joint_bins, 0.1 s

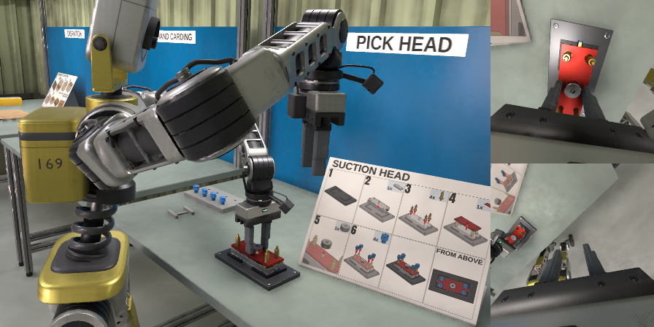R joints 129 59 -100 105 -64 108 -132, 379 -278 373, 0 0 -100, 0 -100 0, 40. L joints 92 22 -115 107 -95 66 -158, 373 59 58, 0 0 -100, -90 -44 0, 38. Torso joints 477. Base. Camera 133 -929 563, 19 94 -27, 98 -19 3

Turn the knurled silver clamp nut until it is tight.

128 128 128 128 128 128 128 94 126 128 130 127 127 130 168 89 128 128 128 128
